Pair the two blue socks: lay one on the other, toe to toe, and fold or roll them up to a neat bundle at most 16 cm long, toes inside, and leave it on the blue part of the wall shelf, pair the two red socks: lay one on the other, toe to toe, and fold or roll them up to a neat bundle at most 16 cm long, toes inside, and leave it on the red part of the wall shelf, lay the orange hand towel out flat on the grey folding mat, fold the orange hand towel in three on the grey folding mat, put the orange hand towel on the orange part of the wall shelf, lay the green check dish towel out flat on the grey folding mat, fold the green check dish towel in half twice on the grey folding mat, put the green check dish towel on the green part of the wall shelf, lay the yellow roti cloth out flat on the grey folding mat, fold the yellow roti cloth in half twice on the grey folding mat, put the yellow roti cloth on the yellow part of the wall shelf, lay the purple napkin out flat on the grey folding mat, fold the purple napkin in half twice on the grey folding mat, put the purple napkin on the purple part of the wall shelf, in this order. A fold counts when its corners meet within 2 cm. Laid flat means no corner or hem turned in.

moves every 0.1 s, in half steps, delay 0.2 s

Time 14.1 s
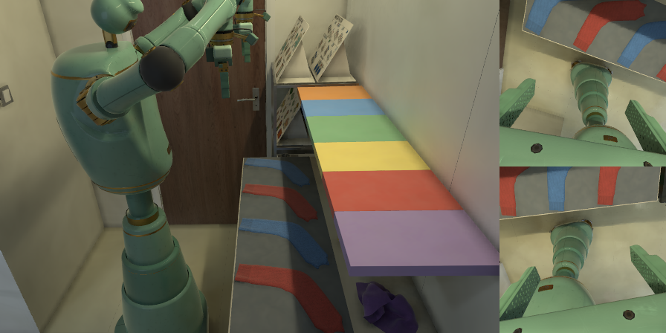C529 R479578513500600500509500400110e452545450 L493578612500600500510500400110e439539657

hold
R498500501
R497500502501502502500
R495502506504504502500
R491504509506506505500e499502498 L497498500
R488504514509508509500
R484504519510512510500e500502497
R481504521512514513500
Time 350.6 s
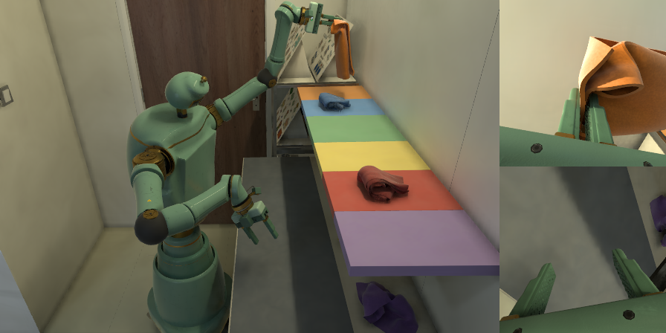C529 R507699492550585482580447471070e430650450 L588553651598518501482598499008e515612664

hold
hold
hold
hold
hold
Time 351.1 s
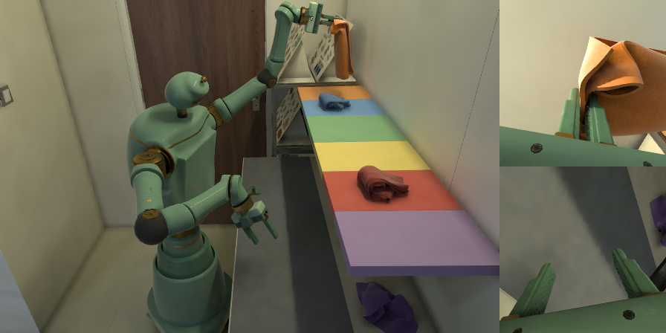C529 R507699492550585482580447471070e430650450 L589553651598518501482598499008e515612664

hold
hold
hold
hold
hold
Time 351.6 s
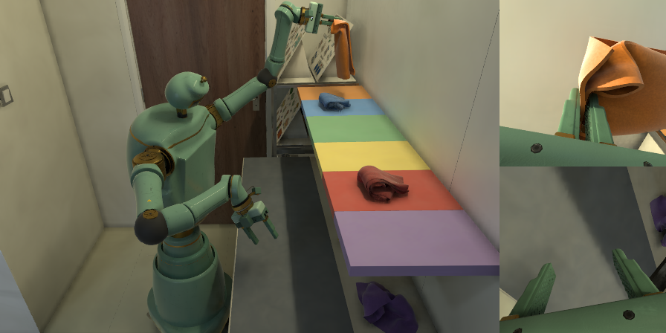C529 R507699492550585482580447471070e430650450 L589553651598518501482598499008e515612664

hold
hold
hold
hold
hold
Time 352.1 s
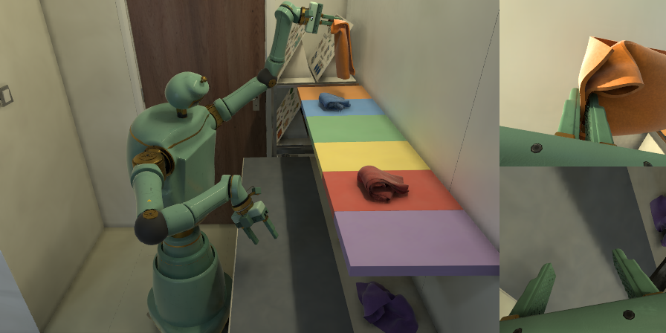C529 R507699492550585482580447471070e430650450 L589553651598518501482598499008e515612664

hold
hold
hold
hold
hold
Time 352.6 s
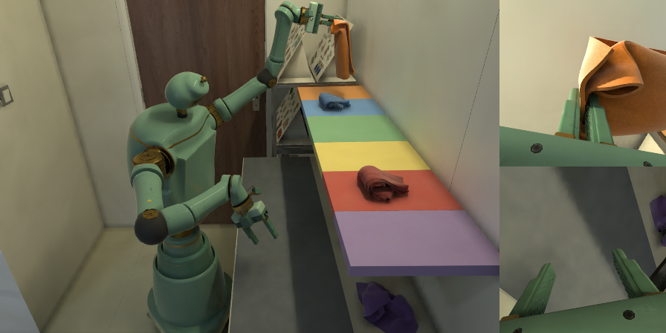C529 R507699492550585482580447471070e430650450 L589553651598518501482598499008e515612664

L512500516
L523500532
L528502539
L530502538502498499500
L529506533
L528510532
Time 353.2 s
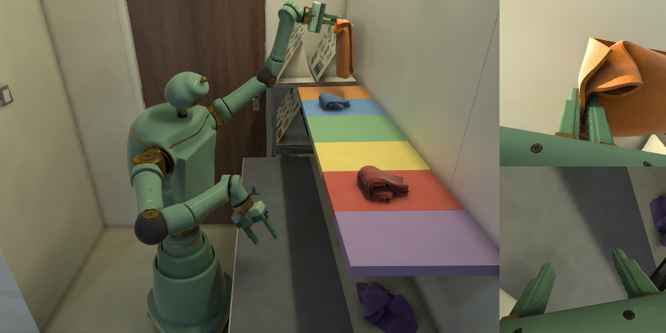C529 R507699492550585482580447471070e430650450 L595553658598518501482598499008e514611665

L529512531499498498500
L531512527
L530514521502498499500
L525520514502498499500
L524532512
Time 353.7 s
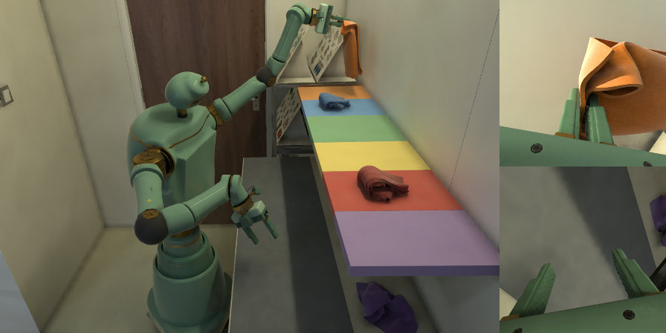C529 R507699492550585482580447471070e430650450 L603557665598518502482598499008e514611665

L525544511
L520550508
L512552506
L498550504498500501500
L484550502500500503500
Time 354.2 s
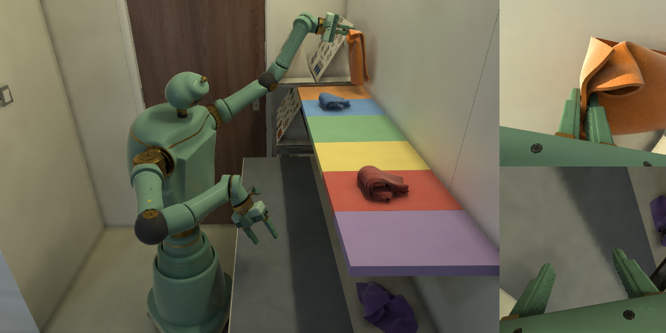C529 R507700492550585482580447471070e430650450 L609568668598518503482598499008e517622671

L473548500501500504500
L467546499500502507500
L466544500e483532542
L466542500501502504500
L467538502501502504500
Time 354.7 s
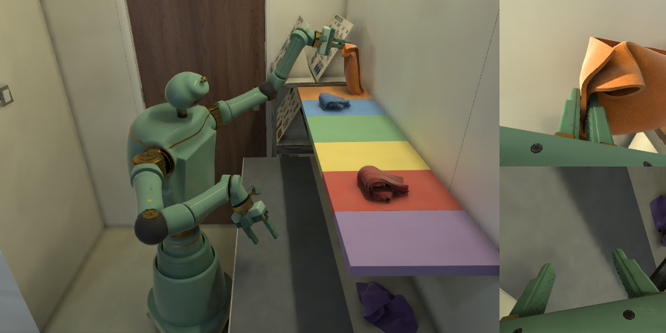C529 R507699492550585482580447471070e430650450 L604582668598521503479598499008e514634681

L468536501499502506500
L470536499
L468534501501502504500
L498498501500500500500
hold
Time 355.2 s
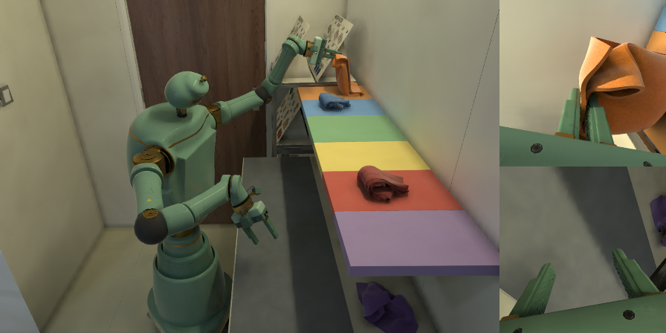C529 R507700492550585482580447471070e430650450 L597591668597524502476597499008e510639688

L498500501
hold
hold
hold
hold
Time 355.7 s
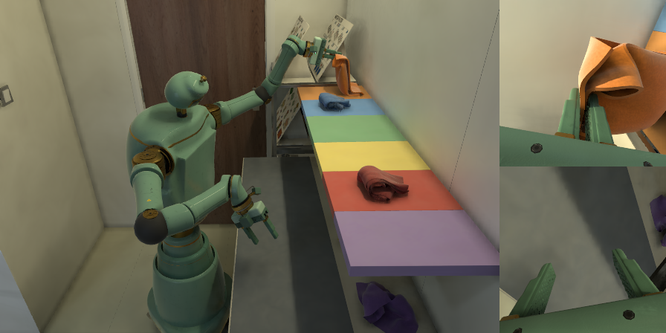C529 R507699492550585482580447471070e430649450 L596591668597523502477597499008e510639688

hold
hold
Le512510486
Le525522470
Le530526459
L499498498e532524452
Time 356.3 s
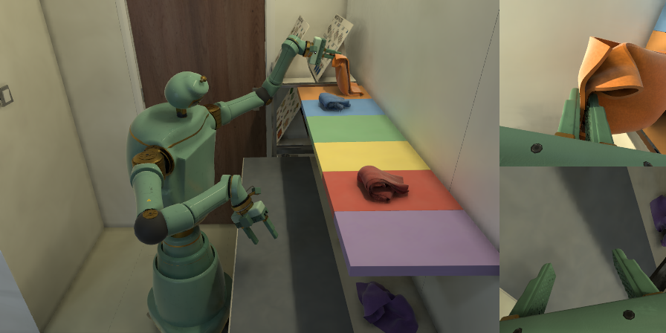C529 R507699492550585482580447471070e430650450 L596591668597523502477597499008e513642685

Le533522447
Le532520442
Le531514436
Le528512436
hold
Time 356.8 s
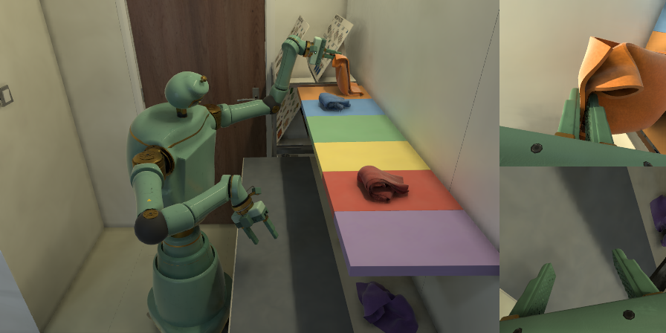C529 R507700492550585482580447471070e430650450 L597591668597523502477597499008e521647671

Le506500484
hold
hold
hold
hold
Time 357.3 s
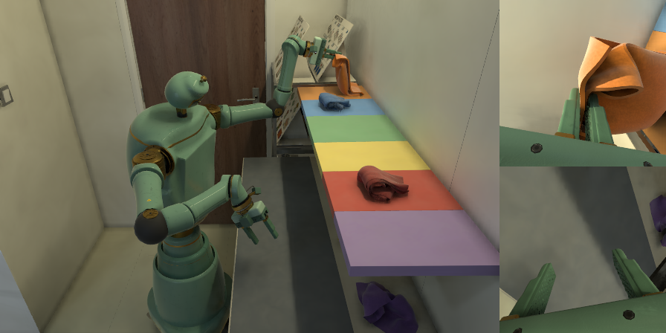C529 R507699492550585482580447471070e430650450 L596591668597523502477597499008e524648665

hold
L487510502
L477522502500498503500
L472528503
L470528502500498503500
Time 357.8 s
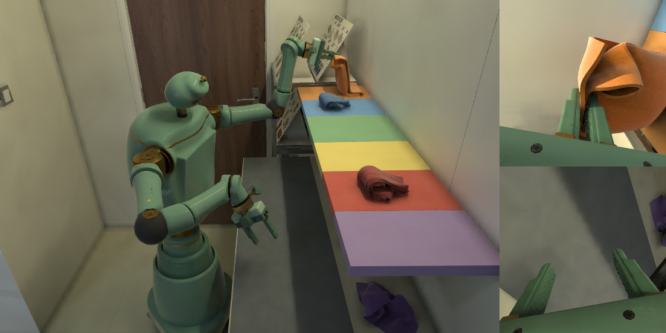C529 R507699492550585482580447471070e430650450 L594593668597524503476597499008e523651666

L468530503501496504500
L468532501
L468534501
L471534501
L473528500
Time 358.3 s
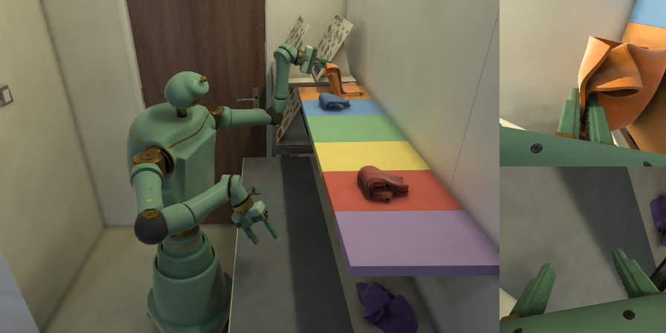C529 R507699492550585482580447471070e430650450 L585602668597525505475597498008e522660667

L476524500e497522495
L486514501
hold
hold
hold
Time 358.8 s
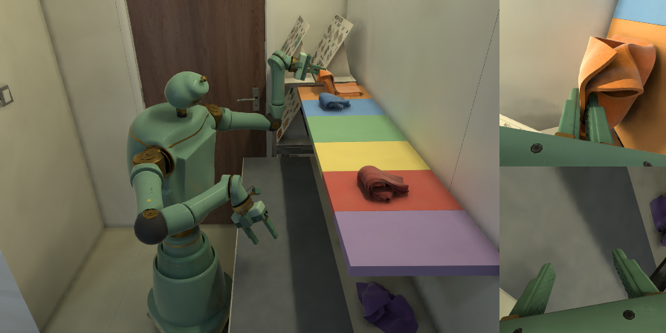C529 R507699492550585482580447471070e430650450 L581607669597526505474597498008e521666667

hold
hold
hold
L499498498
hold
hold
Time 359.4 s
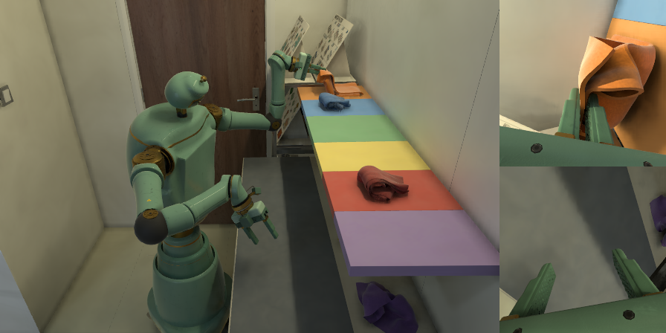C529 R507699492550585482580447471070e430650450 L581607668596526505474597498008e521665667

L500500500
hold
L496504501
L486512501
L478520501
L476524500500502500500
L474528501
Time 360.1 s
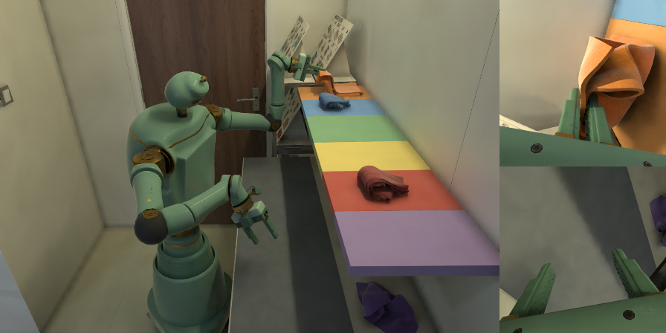C529 R507699492550585482580447471070e430650450 L579609668597526505474597498008e520668667

L472530503500502500500
L472532505
L472532505500500497500
L472528503e484536494
L474526501500500497500
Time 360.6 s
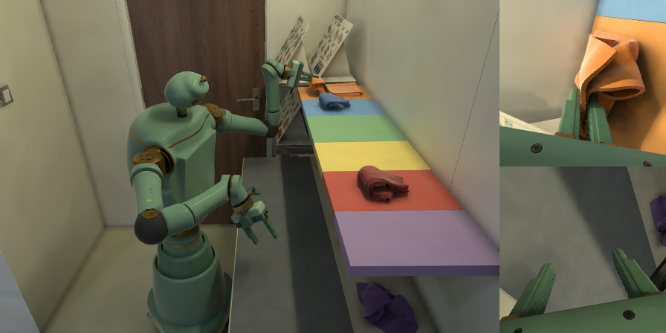C529 R507699492550585482580447471070e430650450 L571618669597524503476597499008e515678668

L476524500
L476522500500500500500
L483516500500500500500
hold
hold
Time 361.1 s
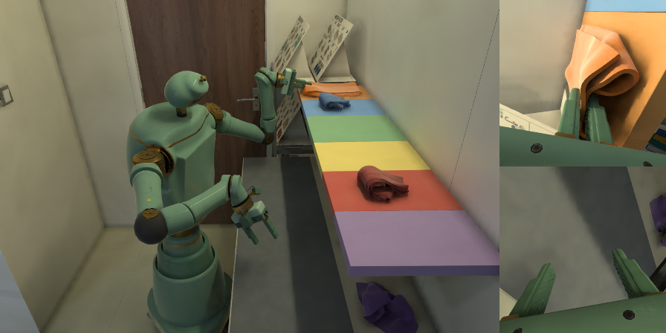C529 R507699492550585482580447471070e430649450 L564624669598522504478598499008e511686668

hold
L502492499501500494517
L504486499500500493536
L503482500499500496500
L498482501500500497505
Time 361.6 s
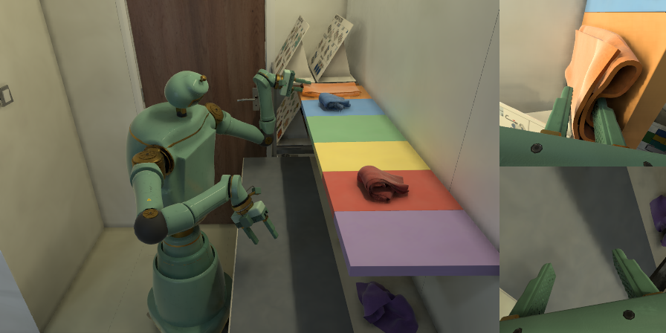C529 R507699492550585482580447471070e430649450 L565624669598519503481598499044e511686667

L493486500e509490499
L487490499
L483492500e497494517
L477494502
L475496503e485496533
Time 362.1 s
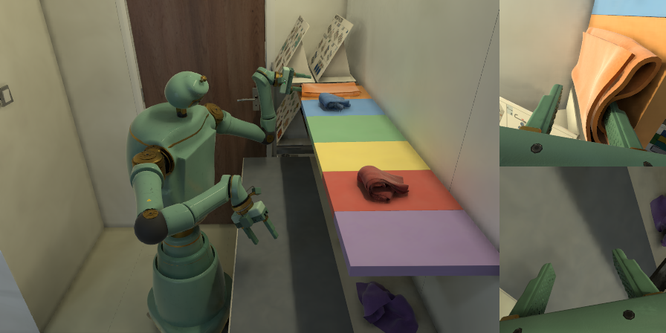C529 R507700492550585482580447471070e430649450 L563620669598518503482598499049e513683669

L477498499500500500504e482496540
L480498497e482496537
L483498497
L490498500500502500497
hold
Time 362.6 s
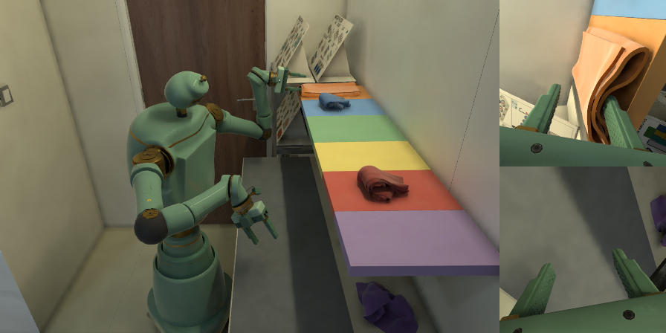C529 R507699492550585482580447471070e430649450 L557620668598518504482598499053e508682677

L500500500500500500500
hold
hold
L498498501
hold
hold
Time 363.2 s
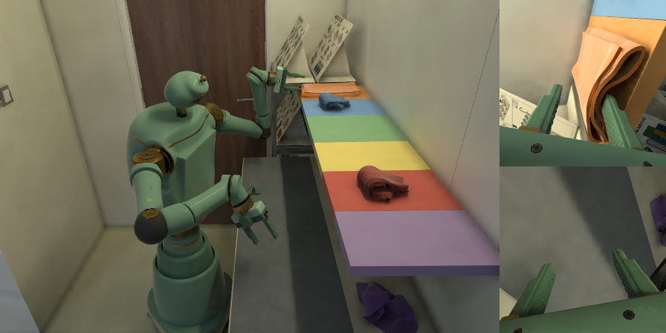C529 R507699492550585482580447471070e430649450 L557620669598518503482598499050e508682678

hold
B496496500
B489489500
B481482500
B475476500
B471471501
B468468501
